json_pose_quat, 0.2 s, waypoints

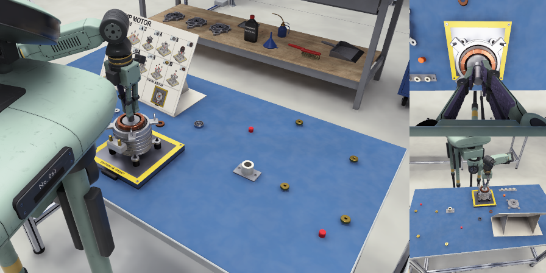R 524 -9 181, 2 -1 -100, -30 -95 1, 13. Base. Camera -305 -509 796, 76 25 -61, 31 -95 0
{"arm": {"position": [0.524, -0.009, 0.181], "rotation": [0.006, 0.989, -0.150, 0.009], "gripper": 0.013}, "base": [0.000, 0.000, 0.000]}

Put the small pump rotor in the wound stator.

{"arm": {"position": [0.524, -0.009, 0.179], "gripper": 0.000}}
